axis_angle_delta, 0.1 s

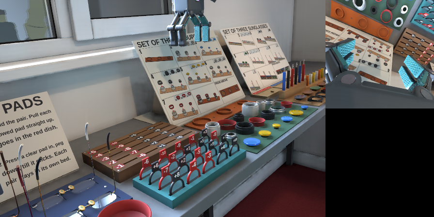R 689 -253 221, 0 0 -100, 0 100 0, 112. Camera 198 463 294, 63 -72 -30, -77 -64 -8

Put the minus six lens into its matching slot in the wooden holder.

position: 0.0 0.0 0.0; gripper: 7.2
